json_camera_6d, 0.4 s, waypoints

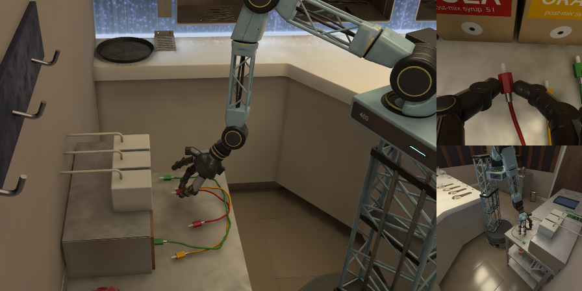R -122 150 1855, -64 67 37, -12 -56 82, 14, tips 0 -23 175, 30 103 172, 0 15 177, -30 114 166. Base. Camera 2105, 4 -83 -56
{"arm": {"position": [-0.122, 0.150, 1.855], "rotation": [-0.757, -0.482, -0.441, -0.116, -0.565, 0.817], "gripper": 0.014, "thumb": [0.000, -0.023, 0.175], "index": [0.030, 0.103, 0.172], "middle": [0.000, 0.015, 0.177], "ring": [-0.030, 0.114, 0.166]}, "base": [0.000, 0.000, 0.000]}

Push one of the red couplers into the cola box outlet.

{"arm": {"position": [-0.150, 0.191, 1.803], "rotation": [-0.757, -0.571, -0.318, 0.086, -0.569, 0.818], "gripper": 0.000, "thumb": [0.000, 0.002, 0.164], "index": [0.030, 0.094, 0.177], "middle": [0.000, -0.020, 0.158], "ring": [-0.030, 0.101, 0.174]}, "base": [0.000, 0.000, 0.000]}
